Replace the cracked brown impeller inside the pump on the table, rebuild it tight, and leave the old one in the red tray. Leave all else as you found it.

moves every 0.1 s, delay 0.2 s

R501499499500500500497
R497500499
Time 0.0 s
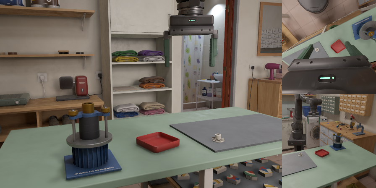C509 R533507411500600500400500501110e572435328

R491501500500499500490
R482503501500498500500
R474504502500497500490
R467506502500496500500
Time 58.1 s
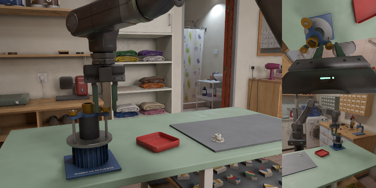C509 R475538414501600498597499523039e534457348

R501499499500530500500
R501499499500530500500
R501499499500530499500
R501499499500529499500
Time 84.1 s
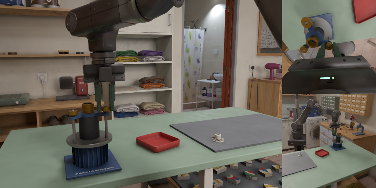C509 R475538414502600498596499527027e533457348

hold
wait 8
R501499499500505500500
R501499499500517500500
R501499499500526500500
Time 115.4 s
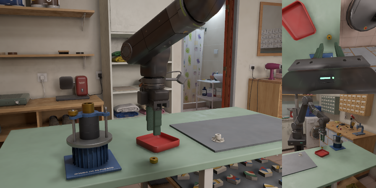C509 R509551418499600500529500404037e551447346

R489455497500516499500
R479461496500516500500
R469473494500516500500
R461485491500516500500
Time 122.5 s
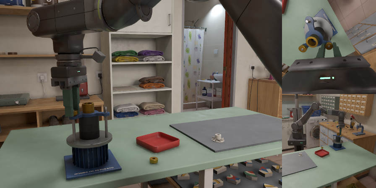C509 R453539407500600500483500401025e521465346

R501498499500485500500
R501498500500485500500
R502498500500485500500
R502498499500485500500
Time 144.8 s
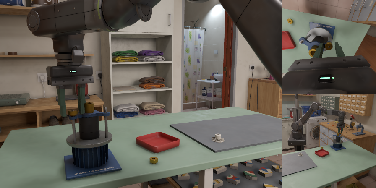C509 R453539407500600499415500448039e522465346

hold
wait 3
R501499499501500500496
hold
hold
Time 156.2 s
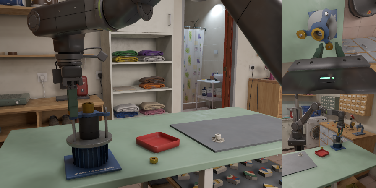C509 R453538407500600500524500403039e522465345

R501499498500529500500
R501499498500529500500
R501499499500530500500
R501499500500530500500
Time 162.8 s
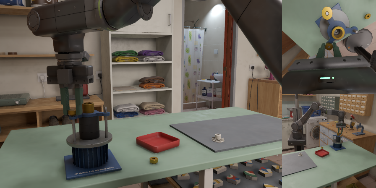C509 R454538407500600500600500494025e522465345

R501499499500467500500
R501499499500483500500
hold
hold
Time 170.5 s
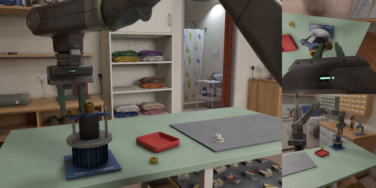C509 R453538407501600499414500449039e521465346

R501499499501500500496
hold
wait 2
R501499500500500501496
hold
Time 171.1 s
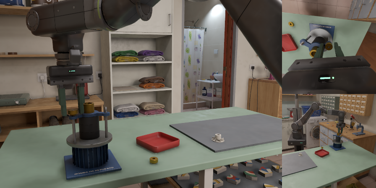C509 R453538407501600500414501449035e521465345

R502499499500500500496
hold
R501499499500500500496
hold
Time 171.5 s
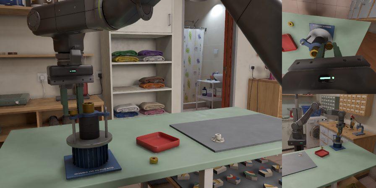C509 R454538407500600500414500449027e522465345

hold
R501499499500500500496
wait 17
R501499500500494500500
R501499500500478500500
R501499500500466500500
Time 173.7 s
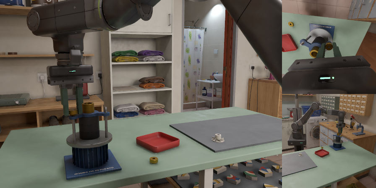C509 R454538407500600500415500448025e522465345

R501499499500462500500
R501499499500461500500
R501499499500461500500
R501499499500462500500
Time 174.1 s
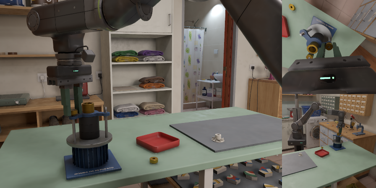C509 R454538407501600500445500417025e522465345

R501499499500462500500
R501499499500461500500
R501499499500461500500
R501499499500462500500
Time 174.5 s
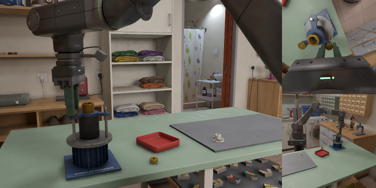C509 R454538407501600500501500400025e522465345

R501499499500462500500
R501499499500461500500
R501499499500461500500
R501499499500462500500
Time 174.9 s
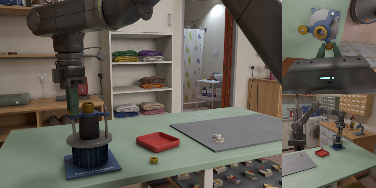C509 R454538407500600500563500422025e522465345

R501499499500462500500
R501499499500461500500
R501499499500461500500
R501499499500462500500
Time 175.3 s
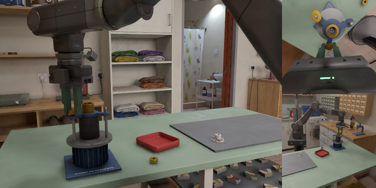C509 R454538407500600501596500471025e522465345

R501499499500462500500
R501499499500461500500
R501499499500467500500
R501499499500483500500
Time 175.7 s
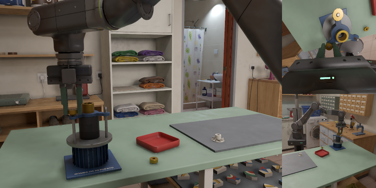C509 R454538407500600501595500530025e522464345

hold
hold
hold
hold
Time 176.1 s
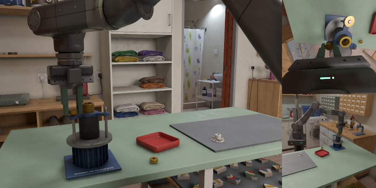C509 R454538407500600500586500551025e522465345

R501498499
hold
R501497499
hold
R501499499
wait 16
R501499499500500500514
hold
hold
hold
hold
hold
hold
hold
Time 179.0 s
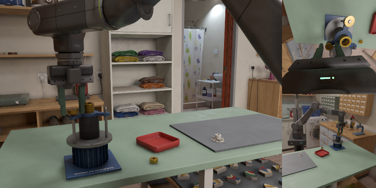C509 R454538407500600500586500551039e522465345

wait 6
R501499499500505500500
R501499499500517500500
R501499499500526500500
R501499499500529500500
R501499499500530500500
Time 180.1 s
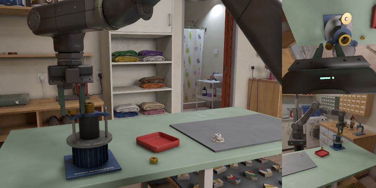C509 R453538407500600500595500530039e522465345

R501499499501530500500
R502499499501530500500
R502499499500530500500
R501499499500530500500
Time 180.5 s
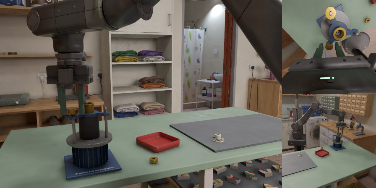C509 R453538407500600501599500489039e522465345

R501499499500530500500
R501499499500529500500
R501499500500529501500
R501499500500530501500
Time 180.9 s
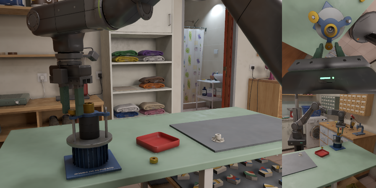C509 R454538407501600500581500441039e522465345

R502499499500530500500
R501499499500530500500
R501499499500530500500
R501499499500530500500
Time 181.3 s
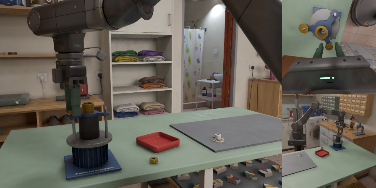C509 R454538407500600500546500411039e522465345

R501499499500530500500
R501499499500529500500
R501499499500529500500
R501499499500530500500
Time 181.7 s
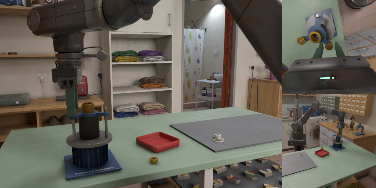C509 R454538407500600500501500400039e522465345

R500499499500530500500
R500499499500530500500
R501499499500530500500
R501499499500530500500
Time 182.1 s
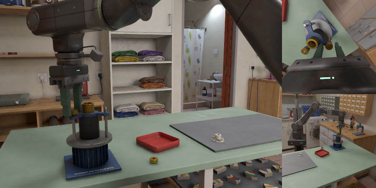C509 R453538407501600500461500408039e521465345

R501499499500530500500
R501499498500529500500
R502499499500525500500
R502499499500513500500
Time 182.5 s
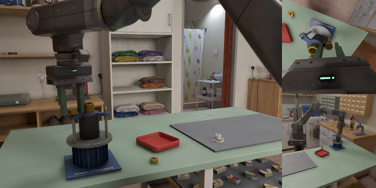C509 R453538407501600500421500439039e521465346

hold
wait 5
R501499499500500500496
hold
hold
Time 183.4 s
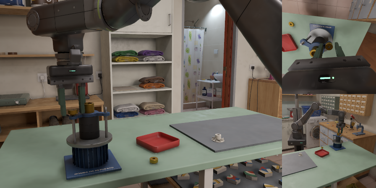C509 R454538407501600499414500449039e521465346

R501499500501500500496
hold
R501499499500500501496
hold
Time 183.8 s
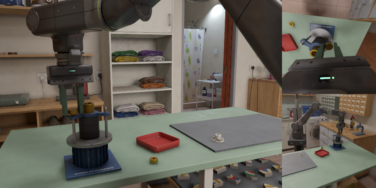C509 R453538407501600500414501449031e521465346

R501499499500500500496
hold
hold
hold
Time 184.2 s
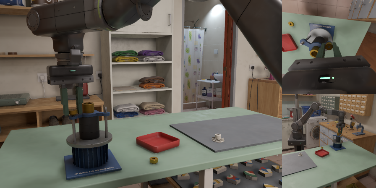C509 R453538407500600500414500449025e521465346

R501499499500500500496
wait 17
R501499499500494500500
R501499499500479500500
R501499499500466500500
R501499499500462500500
R501499499500462500500
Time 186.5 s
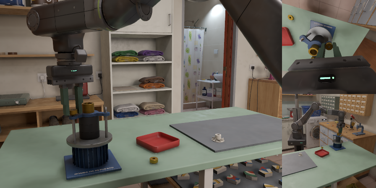C509 R453538407501600500433500426025e521465345

R501499499500461500500
R501499499500461500500
R501499499500462500500
R501499499500462500500
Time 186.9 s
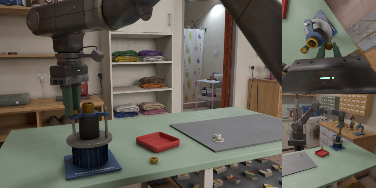C509 R453538407501600500486500401025e522465345

R501499499500461500500
R501499499500461500500
R501499499500462500500
R501499499500462500500
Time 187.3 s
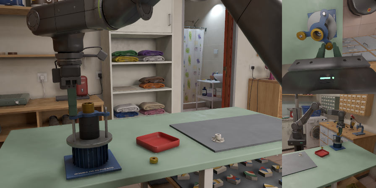C509 R453538407500600500544500410025e522465345

R501499499500461500500
R501499499500461500500
R501499499500462500500
R501499499500462500500
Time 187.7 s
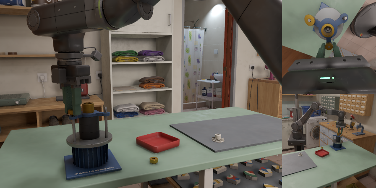C509 R453538407500600501587500451025e522465345

R501499499500461500500
R501499499500461500500
R501499499500461500500
R501499499500462500500
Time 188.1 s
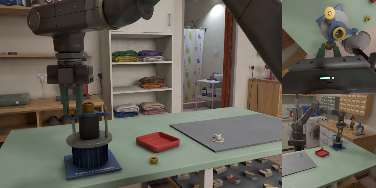C509 R454538407500600500600500508025e522464345

R501499499500468500500
R501499499500483500500
R501499499500495500500
hold
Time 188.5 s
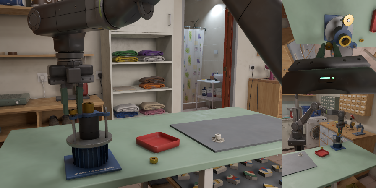C509 R454538407500600500586500551025e522464345

hold
hold
R501498499
hold
hold
R501497499
hold
R501499499
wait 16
R501499499500500500514
hold
hold
hold
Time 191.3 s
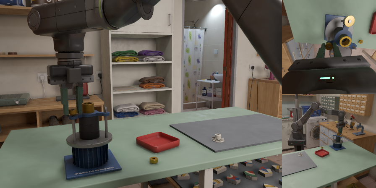C509 R454538407500600500586500551025e522465345

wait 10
R501499499500500500496
hold
hold
hold
R501499499500500500496
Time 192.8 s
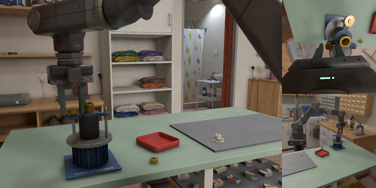C509 R454538407500600500586500551039e522465345

hold
R501499499500500501496
hold
R502499499501500500496
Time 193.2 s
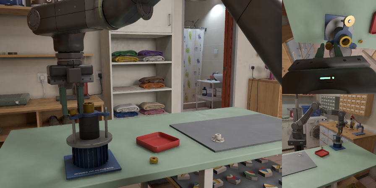C509 R454538407500600500586500551031e522465345

hold
R501499499
R501499499500500500496
hold
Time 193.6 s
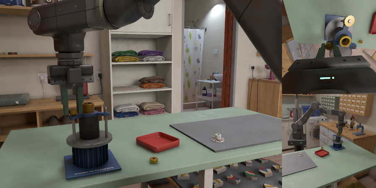C509 R454538407500600501586500551025e522464345

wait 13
R501499499500500500515
R501499499500500500514
hold
hold
hold
hold
hold
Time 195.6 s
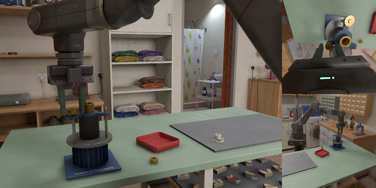C509 R454538407500600501586500551039e522464345

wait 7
R501499499500505500500
R501499499500517500500
R501499499500526500500
R501499499500529500500
R501499499500530500500
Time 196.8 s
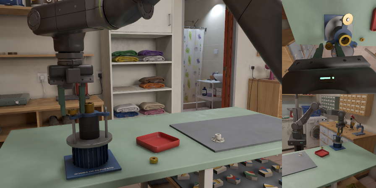C509 R454538407500600501594500535039e522464345

R501499499500530500500
R501499500500530501500
R501499500500530501500
R502499499500530500500
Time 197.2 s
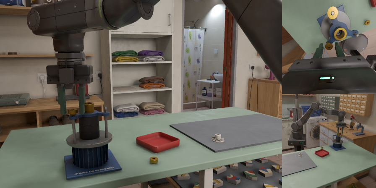C509 R453538407500600500599500490039e522464345

R501499499500530500500
R501499499500529500500
R501499499500529500500
R501499499500530500500
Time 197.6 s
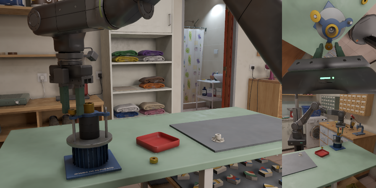C509 R453538407500600501584501446039e522464345

R501499499500530500500
R501499499500530500500
R501499499500530500500
R501499499500530500500
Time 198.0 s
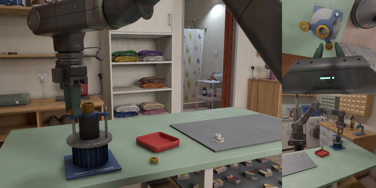C509 R453538407500600501551500414039e522464345

R501499499500530501500
R501499499500529501500
R501499499499529500500
R501499499499530500500
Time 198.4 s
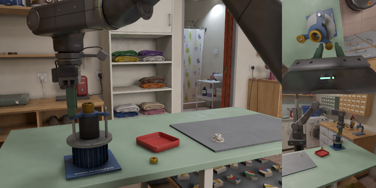C509 R453538407500600501512501401039e522464345

R501499500500530500500
R501499499500530500500
R501499499500530500500
R501499499500530500500
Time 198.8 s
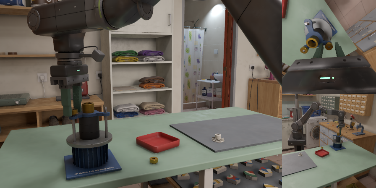C509 R453538407500600500462500408039e522465345

R501499499500530501500
R501499499500529501500
R501499499500525500500
R501499499500513500500
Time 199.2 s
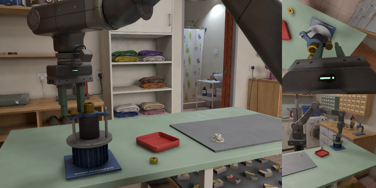C509 R453538407499600500428500431039e522464345

R501499499500503500500
hold
hold
hold
